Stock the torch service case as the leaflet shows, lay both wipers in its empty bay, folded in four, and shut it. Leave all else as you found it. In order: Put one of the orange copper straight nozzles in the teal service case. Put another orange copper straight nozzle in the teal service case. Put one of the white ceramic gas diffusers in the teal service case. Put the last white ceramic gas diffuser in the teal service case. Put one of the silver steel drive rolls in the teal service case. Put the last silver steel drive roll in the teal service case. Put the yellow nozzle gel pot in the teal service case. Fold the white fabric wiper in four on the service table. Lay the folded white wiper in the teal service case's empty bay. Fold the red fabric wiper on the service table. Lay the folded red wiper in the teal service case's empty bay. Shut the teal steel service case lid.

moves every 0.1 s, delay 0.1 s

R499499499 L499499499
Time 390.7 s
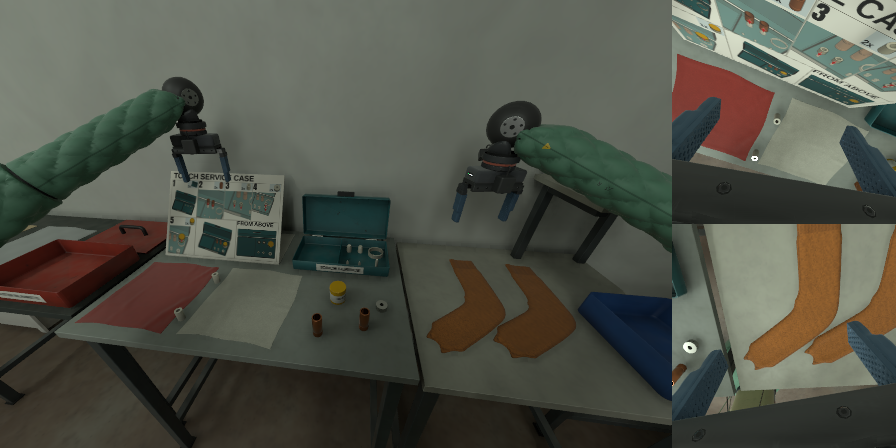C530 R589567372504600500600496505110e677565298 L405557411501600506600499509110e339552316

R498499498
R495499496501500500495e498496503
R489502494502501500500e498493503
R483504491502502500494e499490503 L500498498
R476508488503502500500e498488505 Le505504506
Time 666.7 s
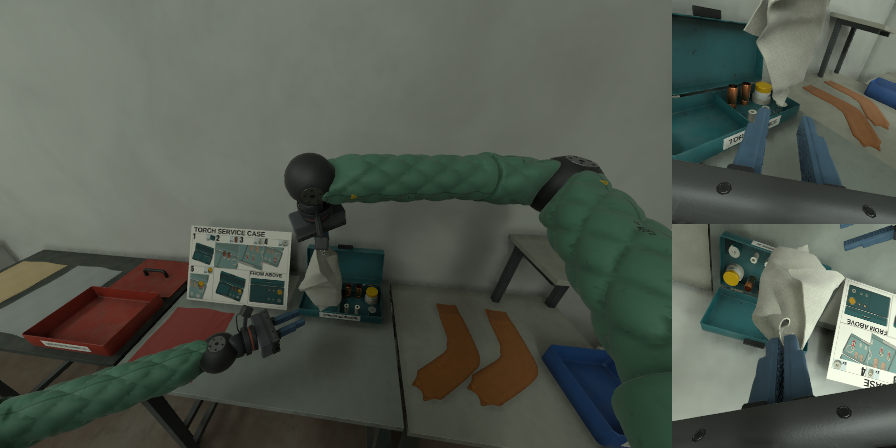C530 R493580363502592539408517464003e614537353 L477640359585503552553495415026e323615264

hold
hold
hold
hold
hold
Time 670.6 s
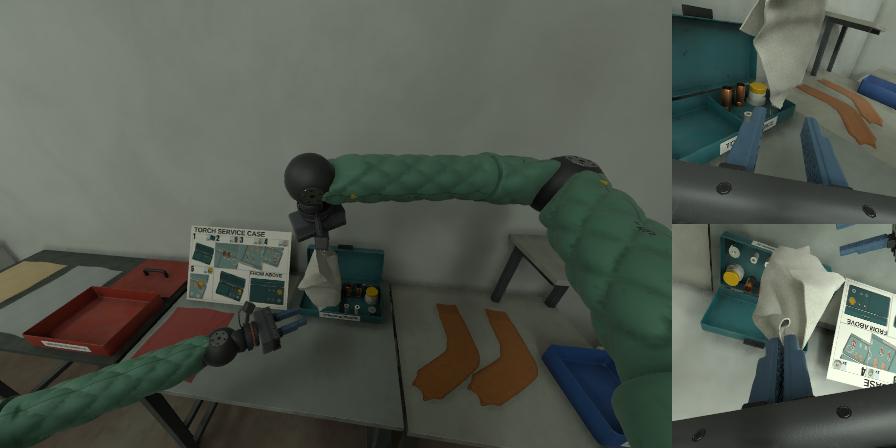C530 R493580363502592539408517464003e614537353 L479640360588502548548495412033e325619264

L512499511500515500500
L512499511500515500500
L513499510501512500500
L515500508501508501500
L517500506500504501500e513505521
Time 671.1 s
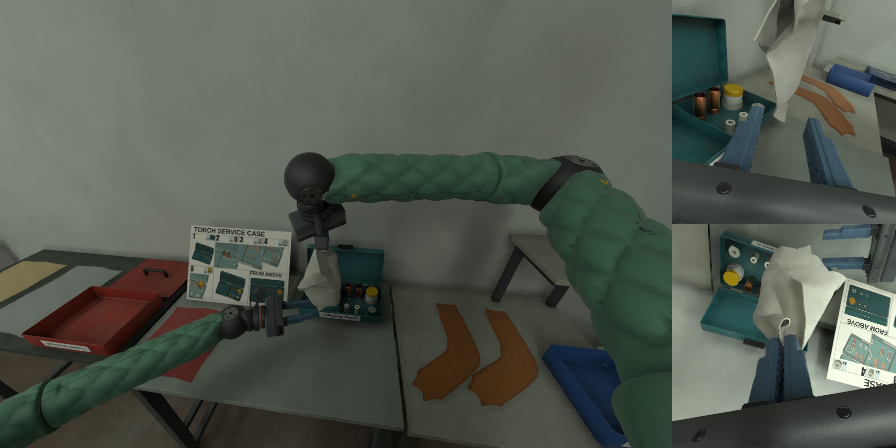C530 R493580363502592539408517464003e614537352 L484640365597502526526495403038e332626272

L518500504500501500505
L516499502
L513500501
L509499501
L506499501500500501497
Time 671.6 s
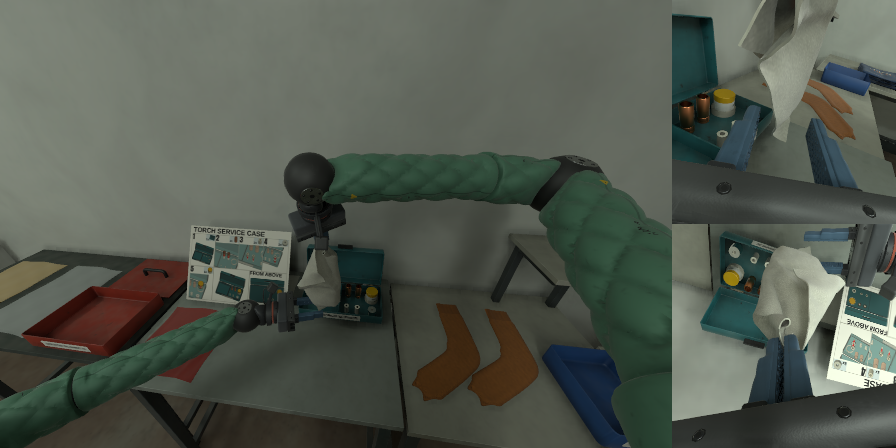C530 R492580363502592539408517464003e614537352 L492641368598502520520495402043e337628279

L504499500
L502499499500500500500
hold
hold
L502498499
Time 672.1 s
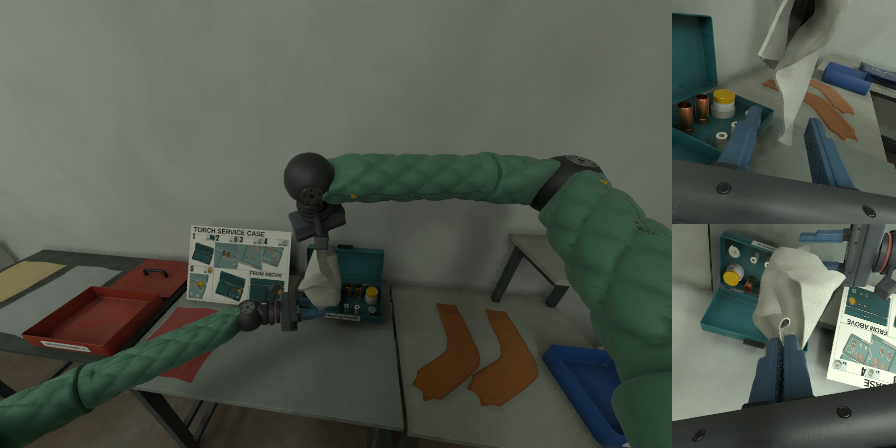C530 R492580363502592539408517464003e613537352 L494641369598502520520496402040e338629280

hold
hold
hold
hold
hold
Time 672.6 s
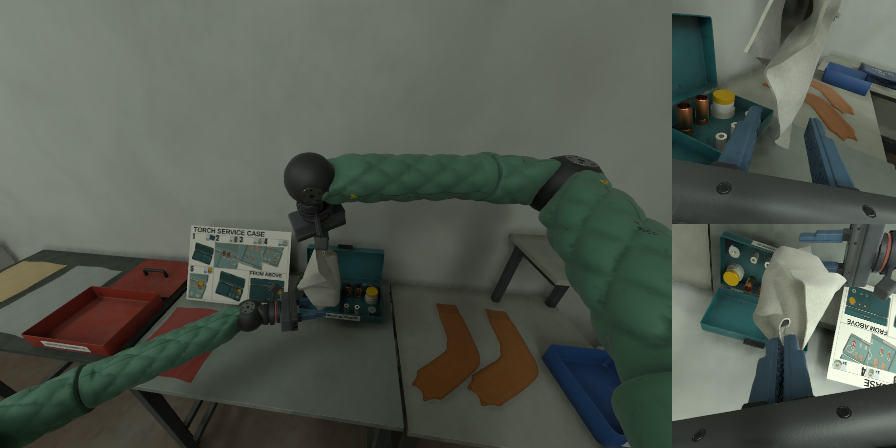C530 R492580363502592539408517464003e614537352 L494641369598502520520496402040e338628280

hold
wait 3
L501499499500500500460
Le502500504
hold
hold
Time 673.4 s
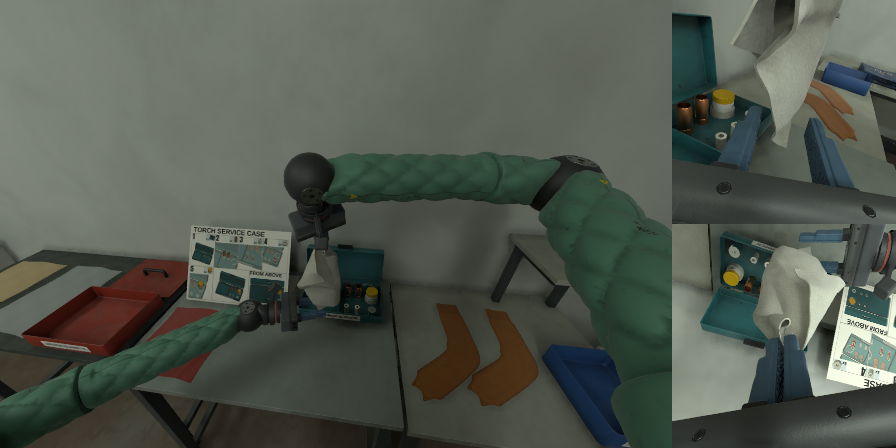C530 R492580363502592539408517464003e614537352 L494641369598502520520495402040e338628281

hold
L501498499
hold
hold
hold
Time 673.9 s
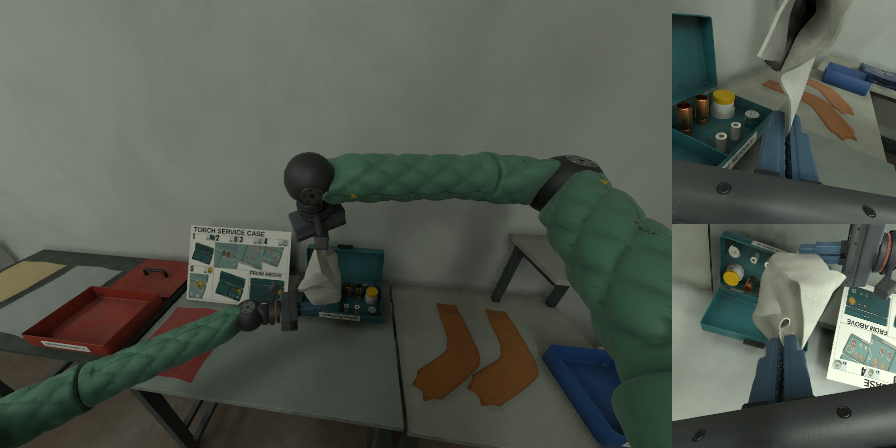C530 R492580363502592539408517464003e614537352 L494641369598502520520495402002e338628281

hold
hold
hold
hold
hold
hold
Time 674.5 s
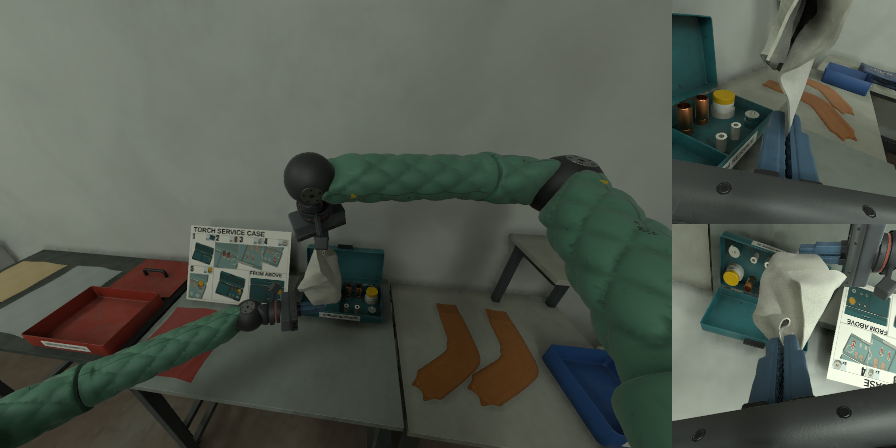C530 R492580363502592539408517464003e614537352 L494641369598502520520495402002e338628281

hold
R501499499500500501500 L500498499500500501500
R502500498500499501500 L498497498500501502500
R504501497500497502500 L496495498500501503500
R506502497501495503500 L494493498500501504500
R508504496501493504500 L490491497499502506500
R509505494500491505500 L487488497499503508500
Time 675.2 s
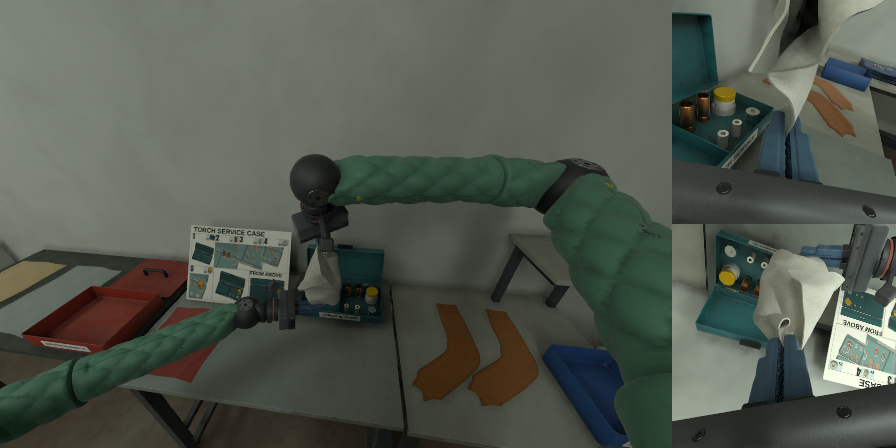C530 R494581362498592539410515460003e617538351 L492640368598506519520496402002e335623282

R511505494500490506500 L484487497499503509500
R511506494500489506500 L483486497498503509500
R510507495500489506500 L481486497498503509500
R510506495501490506500 L481486497499504509500e490469504
R510506495501490506500 L481485496499504510500
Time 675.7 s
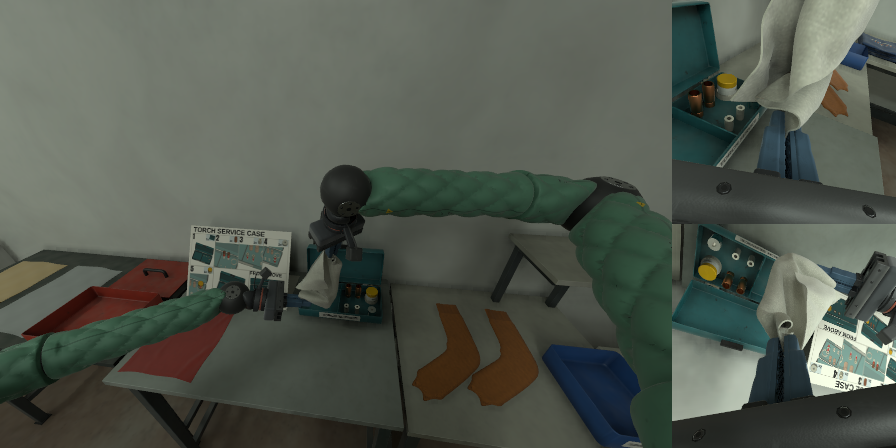C530 R498584360484591538416508446003e630546345 L484635367597519515516496401002e327605285

R511505495500489506500 L482485495499503510500
R511505494500489506500 L483485495498503509500
R510504494500489506500 L485485496498504509500
R508505495501489506500 L487484497499504510500
R507507497501490506500e520514484 L489482497500503511500
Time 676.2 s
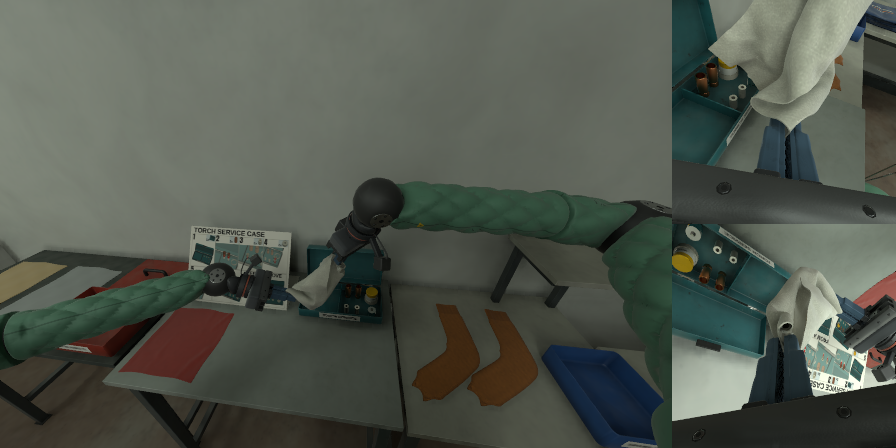C530 R503588358467588534428500431003e644555336 L473628365593535509511496401002e322590284

R506509496501491504500 L492479496500503512500
R506510496501492504500 L494477496500504513500e503476515
R505510497502492504500 L496476497500504514500
R505511498502492503500 L498477497500504514500
R505512497502492503500 L499477496500504513500
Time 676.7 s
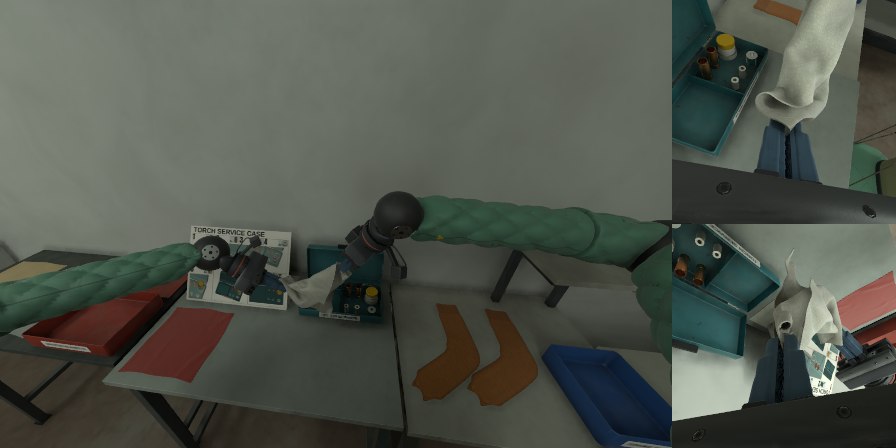C530 R506594357454584528442496418003e654561328 L467618364583556503505497400002e321577288

R505512495502492504500 L498476496500504513500
R504510495502492504500 L498476496500503513500
R504509496502492503500 L497476495501503514500
R504510497502492503500 L496477495501504514500e510479519
R504511498501493503500 L495478496500504513500
